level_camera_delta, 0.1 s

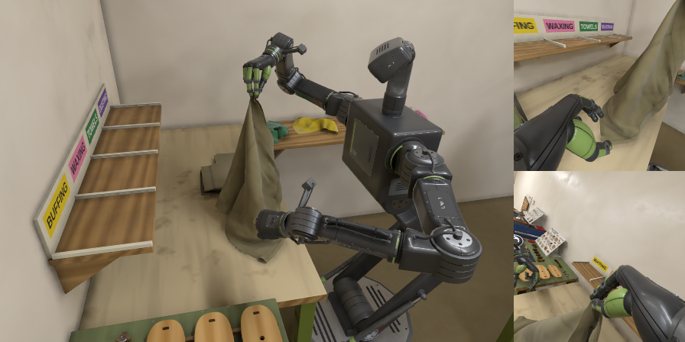R -3 387 1122, -19 86 -46, -63 -47 -62, 0, tips 15 39 126, 24 49 125, 7 52 127, -10 43 56, -22 42 51. L 58 661 791, 19 78 59, 94 2 -33, 43, tips 15 -18 125, 24 -76 126, 6 -76 125, -10 -40 66, -22 -39 60. Base. Camera 844, 0 52 85, 100 -1 0

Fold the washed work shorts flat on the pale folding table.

R492480490498512498501t505543476i493481490m496476485r500500500l500500500 L497496503509496497501t500500500i500500500m500500500r500500500l500499500
